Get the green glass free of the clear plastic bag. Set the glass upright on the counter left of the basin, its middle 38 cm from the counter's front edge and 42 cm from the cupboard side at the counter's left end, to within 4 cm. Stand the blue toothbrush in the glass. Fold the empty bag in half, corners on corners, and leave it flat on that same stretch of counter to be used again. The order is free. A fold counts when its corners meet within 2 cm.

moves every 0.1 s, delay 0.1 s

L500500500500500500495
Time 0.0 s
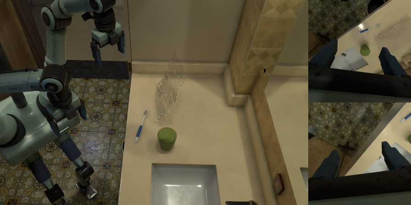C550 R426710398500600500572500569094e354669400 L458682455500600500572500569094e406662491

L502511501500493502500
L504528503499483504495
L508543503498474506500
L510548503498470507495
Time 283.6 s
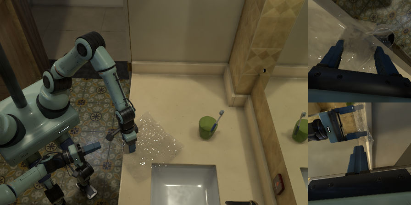C550 R436788426590500544500600500000e345752347 L470795432500600500455500589070e438679469

hold
hold
L500488501
L501473502
L502461501
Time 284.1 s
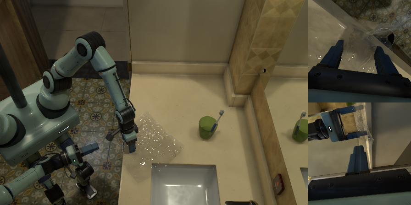C550 R436788426590500544500600500000e345752347 L470793432500600501455499589070e437677470

L502460501500499500503
L507464506498496502500
R501500499499499500514 L514467514497493504504
R503497495493498497509 L523471526495488506500
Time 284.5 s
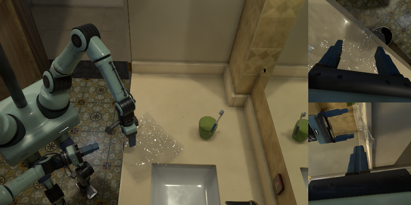C550 R436788426590500544500600500000e345752347 L471780432500600500454500589073e433674476

R506493492486496494517 L528474535494484507505
R508491489481496492500 L531478541493481507500
R510491489480495491510e502477499 L532480544492481508505
R509491489479495491500e501478500 L532480544492481508500
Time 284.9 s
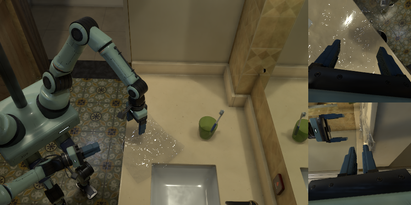C550 R438785423588501548508598483026e346744346 L481770445492599491436502577087e431672485

R509491489479495491508e502478501 L532478542492482508504
R509490489479495491500 L532477541493482508500
R509489489480495491508 L532480540492482508503
R510489489480495491500 L533488539491484508500
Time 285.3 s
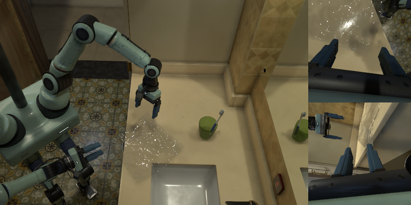C550 R441782419585504553520589460042e346736347 L492762461486597478420502560094e435675487

R509490489480495491509 L534497537489488509500
R509491488479495491500 L536511537487493510500
R509491488479495491508 L537523535484496510500
R509492488480495491500 L537530534483498509500
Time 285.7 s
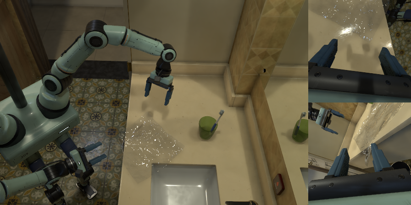C550 R444779416582508556531576443050e347730347 L503760472480592465413500549094e444682487

R509494488481495491508 L534531532483499509500
R508494488482495492500 L524524523488500506500
R509493487481495491509 L512514512493500503500
R509491487480495491500
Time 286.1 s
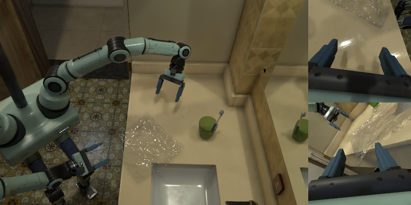C550 R448776411580514559544554428075e349721350 L515771485471580447412500548094e462709495

R509491486479495491508
R509491486479496491500
R510492487480496491508
R511493488480495491500
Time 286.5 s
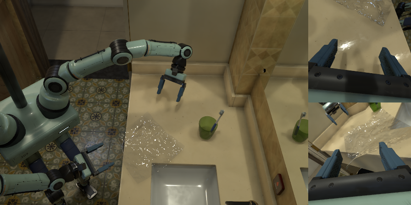C550 R451773406578520559553528420092e350714352 L516771485471579446412500547094e462709496

R512494491481495492503 L500500500
R517496498483496495500
R522500506487497498500
R529504516490498501500
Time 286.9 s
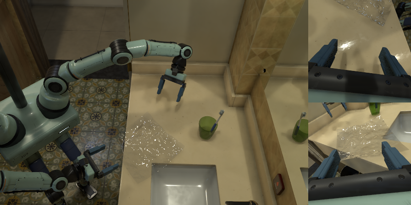C550 R455771404577525559559507420094e352711354 L516771485471579446412500547094e462709496

R535508524493499503500
R540510530495500504500
R541510532495500505500
R542511532496501506500
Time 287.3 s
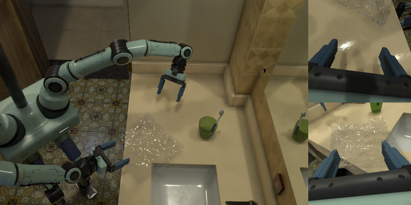C550 R469774412575534557561500421094e367713361 L516771485471579446412500547094e462709496

R542512533495501506500
R542512533496501506500
R540511532496500506500
R530507523497500504500
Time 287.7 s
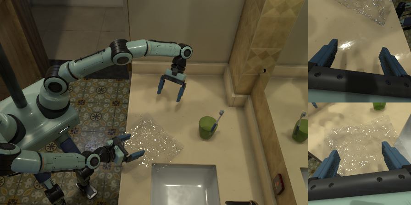C550 R482777423573541555561500420094e379714370 L516771485471579446412500547094e462709496

R517504513
R505501503499501501500
hold
hold
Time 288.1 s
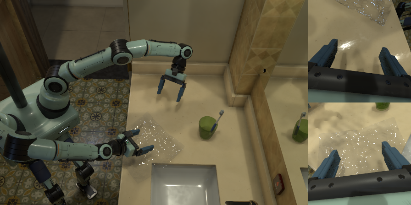C550 R489779429571545554560500420094e387713379 L516771485471579446412500547094e462709496

R501512501500501500500
R503523503500503500500
R504528503
R504521502500502500500
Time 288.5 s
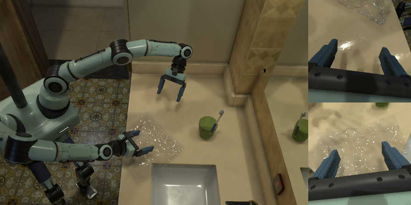C550 R490784430572546552559500419094e388720377 L516771485471579446412500547094e462709496

R503515501
R501513500
R500512500
R500511500
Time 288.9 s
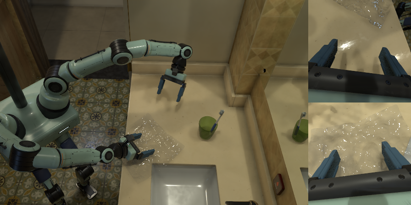C550 R491790430572546552558500419094e388725376 L516771485471579446412500547094e462709496

R501508503500498500500
R502504505500496500500
R503503507500495500500
R504503509500494500500
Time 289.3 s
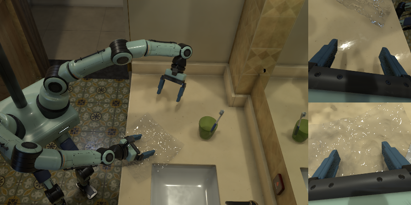C550 R491792431572545553560500420094e390725377 L516771485471579446412500547094e462709496

R504504509499494500500
R504503509499493501500
R503503509499494501500
R503503509499494501500
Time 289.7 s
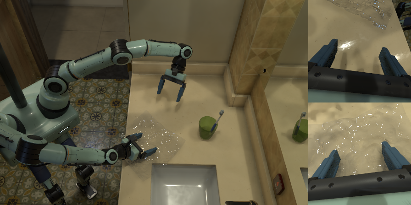C550 R493792434567545559566500425094e394723385 L516771485471579446412500547094e462709496

R502503509499494500500
R502503509499493501500
R503503509500494501500
R503503510499494501500
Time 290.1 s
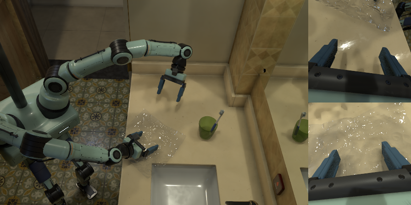C550 R493792436563545563571500429094e396723388 L516771485471579446412500547094e462709496

R503502510500494500500
R502502510500493500500
R502502509500493500500
R502503509499494500500
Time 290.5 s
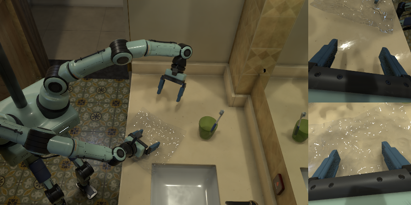C550 R495792440558545569577500436094e399725393 L516771485471579446412500547094e462709496

R503503509499494501500
R503503509499494501500 L500502500500500501500
R503503510499493500500 L499509499497500502500
R502503510500494500500 L499517497493500504500
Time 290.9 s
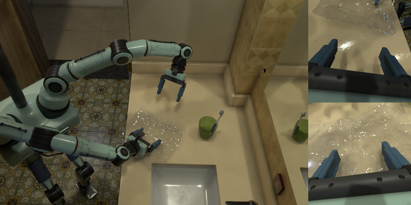C550 R495792443553545572581500441094e400727396 L516771485471579446412500547094e462710496

R502503509500494500500 L499524497491500505500
R502503509499494500500 L500526496490500506500
R503503509499493500500 L500527497490500506500
R503503509499494501500 L499524497490500505500
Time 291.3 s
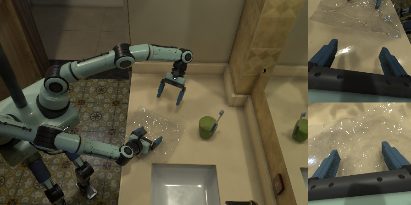C550 R496791446547545576585500448094e403732400 L515780483466571438412500548094e466722499

L499517498493500503500
R501503504499498500500
hold
hold
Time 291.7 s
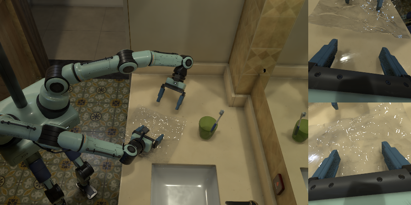C550 R497792448543545578587500452094e404734403 L515785483464565433412500548094e467728501

hold
L499508492495500503500
L497515485491500506500
L494520480489500507500
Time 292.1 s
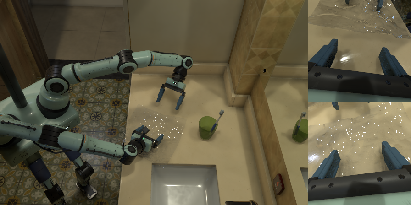C550 R497792448543545578588500452094e404735403 L515785482463564432412500548094e467729501

L492516481490500505500
R499503500 L491509481494500503500
L490504482
L491500483
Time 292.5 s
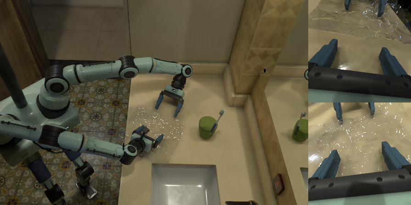C550 R497792448543545578588500452094e404735403 L512791474459552425412500548094e468734500

L491499484
L493495486
L494490489
L496487491
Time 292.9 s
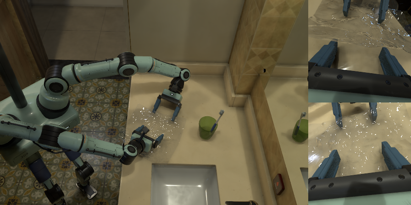C550 R497792448543545578588500452094e404735403 L509791469459552425412500548094e468728497

L496485492
L497486493
L497486493
L496487492
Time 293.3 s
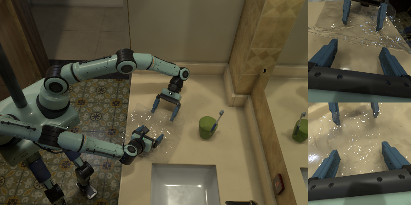C550 R497792448543545578588500452094e404735403 L508785466459552425412500548094e466721495

L496488493
L497491495
hold
hold
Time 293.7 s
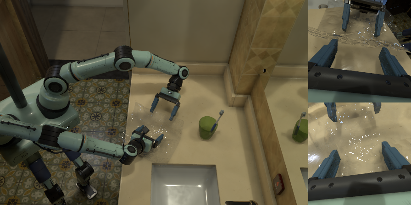C550 R497792448543545578588500452094e404735403 L506782464459552425412500548094e465717494

hold
L500507500
L500515499
L498519496
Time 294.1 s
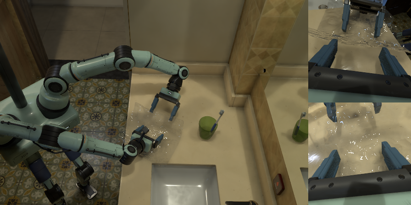C550 R497792448543545578588500452094e404735403 L506783464459552425412500548094e466718494

L496516493
L495507491
L495498491
L495491491
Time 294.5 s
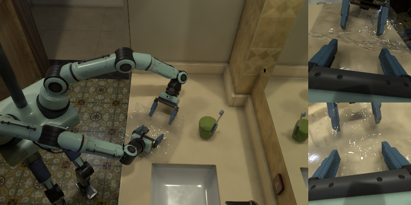C550 R497792448543545578588500452094e404735403 L505787461459552425412500548094e466718493

L496489491501500499500
L496489490502500499500
L495490490502500499500
L494490490503500499500
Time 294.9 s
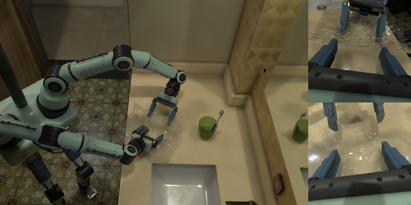C550 R497792448543545578588500452094e404735403 L504784458460553426412500548094e465714492

L493492489503500498500
L492492488504500497500
L492495488505500497500
L493496488507500497500
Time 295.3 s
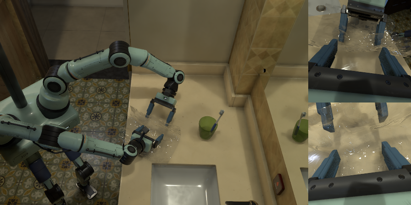C550 R497791448543545578588500452094e404735403 L501781454461557428412500547094e462707489

L494498489508500496500e490481487
L494499490509500495500
L494500490510500495500
L494502490510500495500
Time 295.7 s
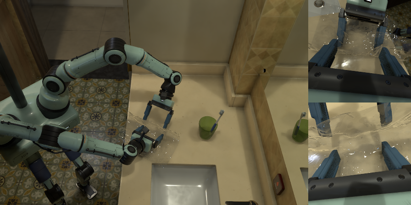C550 R497791448543545578588500452094e404735403 L498780449465567435412500547094e457698484

L495503490511500494500
L495504490510500494500
L496503491510500494500
L497505492510500495500
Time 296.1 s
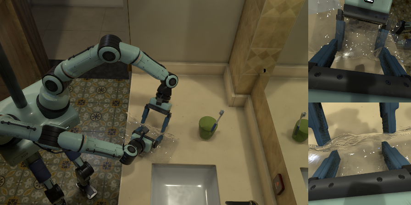C550 R497791448543545578588500452094e404735403 L497781446469576443412500547094e454693482

L497505493509500495500
L498504495506500497500
hold
L500501500501500500500
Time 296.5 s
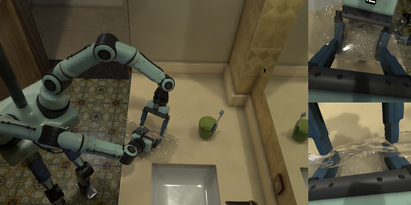C550 R497792448543545578588500452094e404735403 L496782444474583451412500547094e451690479

hold
hold
L503498505495500503500
L506496510490500505500
L509495514486500507500
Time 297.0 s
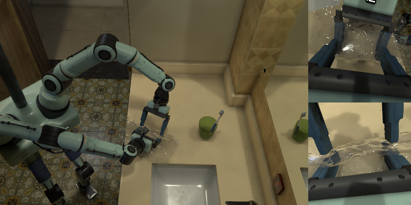C550 R497792448543545578588500452094e404735403 L496782446471580447412500547094e452691480

L509495515486500507500
L509498515488500507500
R500502499 L508500515490500506500
R500498495 L508503516491500505500
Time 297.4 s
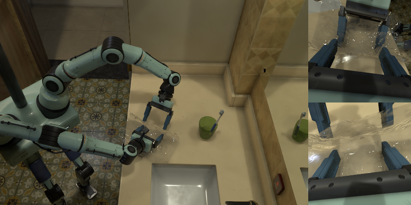C550 R497792448543545578588500452094e404735403 L499781450466569437412500547094e457697484

R499492489499500500490 L507503516492500504500
R493486477499500500490 L505503511
R485482468500500500478
R479481463
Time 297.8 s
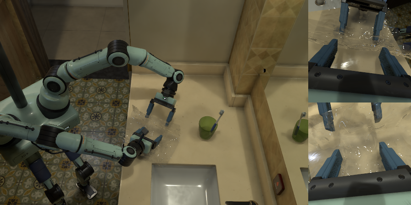C550 R495788441543545578588500452076e402730398 L502782455463562431412500547094e461704488

R477482463
R478490465
R480499466
R484508473
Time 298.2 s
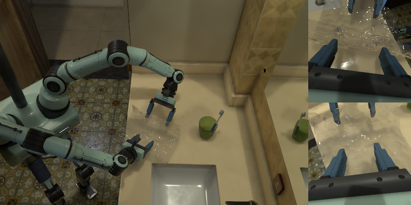C550 R487784428543545578588500452062e396722389 L501782455463562431412500547094e461704488

R490512483 L500500500
R495515493
R498517498
R500517500
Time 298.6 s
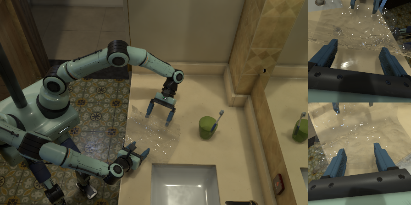C550 R485788424543545578588500452062e395725386 L501782455463562431412500547094e461704488

R501516500
R501511500
hold
hold
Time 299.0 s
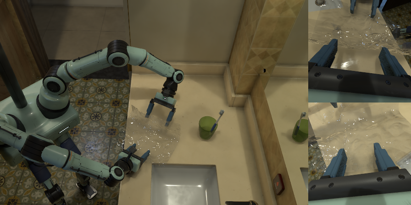C550 R485791424543545579588500452062e396728386 L501781455463562431412500547094e461704488

L498498494502500499500
L495495488504500498500
L492493483506500497500
L491495483507500497500
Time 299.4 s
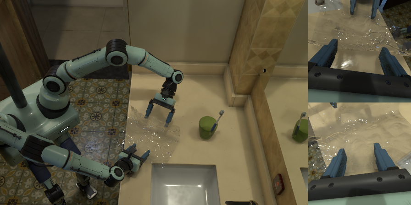C550 R485791424543544579588500452062e396728386 L500780452464566434412500547094e459700486

R500505500499500501500 L491497483507500497500
L491500483506500496500
L491501482507500496500
L492502483507500496500
